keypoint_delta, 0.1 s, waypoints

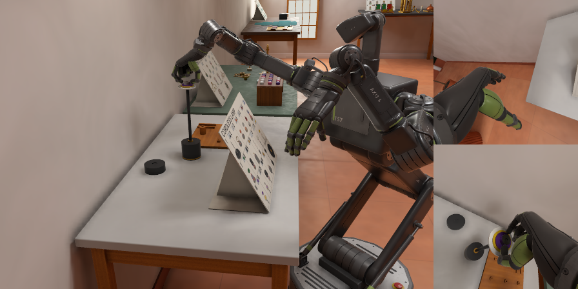R -126 407 1530, 0 100 0, -94 0 33, 16, tips 15 25 106, 17 68 108, 6 44 67, -10 40 60, -22 40 54. L 211 412 950, 0 100 0, 82 0 57, 96, tips 15 12 123, 21 -106 124, 4 -106 125, -13 -107 122, -28 -104 102. Base. Camera 708, -1 40 92, 100 3 0

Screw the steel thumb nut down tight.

R500499499506501499495501502t500496501i499503499m500500505r500500502l500500502 L500500500500499500500499500 B500499500
